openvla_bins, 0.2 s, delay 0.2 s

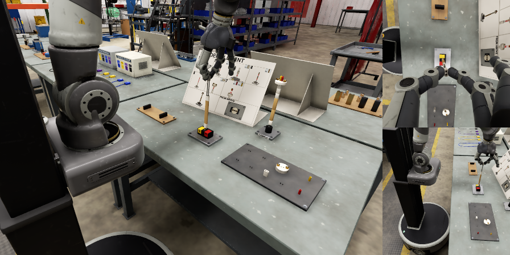R 64 -194 808, -16 72 68, 72 -39 58, 4, tips 0 -15 176, 30 94 176, 0 12 178, -30 95 176. Camera 504, 2 -87 -50

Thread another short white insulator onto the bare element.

128 131 130 128 128 128 0 128 128 128 128 128 128 128 128 128 128 128 128
